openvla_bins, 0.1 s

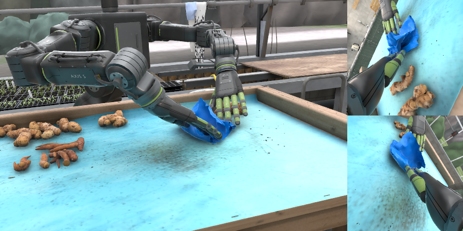R 8 82 686, 8 98 19, 85 -17 49, 29, tips 56 104 74, 26 142 99, 4 154 101, -17 144 99, -40 123 85. L 161 13 888, 24 93 26, 22 -32 92, 30, tips 55 -104 75, 26 -144 97, 4 -154 102, -18 -145 98, -40 -123 85. Camera 1181, -5 -95 -31

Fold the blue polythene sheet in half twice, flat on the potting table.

128 128 128 128 128 128 76 128 128 128 128 128 128 128 128 128 128 128 128 128 128 128 128 128 128 128 128 128 70 128 128 128 129 127 127 128 128 128 128 128 128 128 128 128
